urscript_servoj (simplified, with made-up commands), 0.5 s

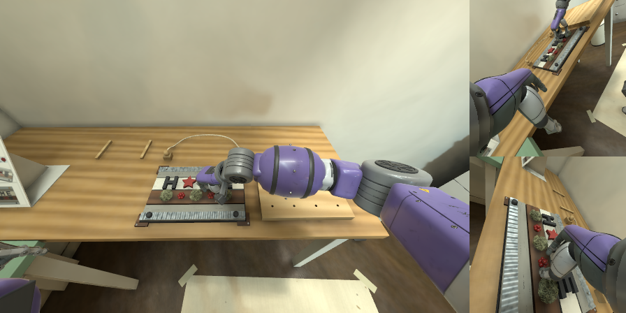R joints 87 24 -87 103 47 -54 27, 442 84 20, 0 0 -100, 52 85 0, 19, tips 14 23 124, 15 71 125, 7 44 65, -10 42 58. L joints -30 35 69 122 95 -81 -50, 206 452 106, 0 0 -100, -86 51 0, 55, tips 15 1 124, 15 -95 126, 6 -44 74, -10 -40 66. Torso joints 440. Base. Head 0 47. Camera 162 0 500, 69 0 -73, 0 -100 0
right: servoj([1.5101, 0.4113, -1.5237, 1.8064, 0.8149, -0.9354, 0.4716])
right: rq_move(203)
right: set_thumb([0.014, 0.023, 0.124])
right: set_index([0.015, 0.071, 0.125])
right: set_middle([0.007, 0.044, 0.065])
right: set_ring([-0.010, 0.042, 0.058])
left: servoj([-0.5309, 0.6157, 1.2129, 2.1325, 1.6587, -1.4215, -0.8656])
left: rq_move(108)
left: set_thumb([0.015, 0.001, 0.124])
left: set_index([0.015, -0.095, 0.126])
left: set_middle([0.006, -0.044, 0.074])
left: set_ring([-0.010, -0.040, 0.066])
set_torso([0.440])
set_base([0.000, 0.000, 0.0000])
set_head([0.0002, 0.8161])

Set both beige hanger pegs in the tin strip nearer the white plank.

right: servoj([1.6183, 0.4565, -1.4689, 1.6998, 1.0200, -0.9219, 0.3253])
right: rq_move(197)
right: set_thumb([0.015, 0.022, 0.124])
right: set_index([0.015, 0.073, 0.125])
right: set_middle([0.006, 0.043, 0.074])
right: set_ring([-0.010, 0.041, 0.066])
left: servoj([-0.3415, 0.9204, 0.8682, 2.0771, 1.5546, -1.2449, -0.6637])
left: rq_move(191)
left: set_thumb([0.015, -0.021, 0.124])
left: set_index([0.015, -0.075, 0.125])
set_head([-0.0004, 0.8174])
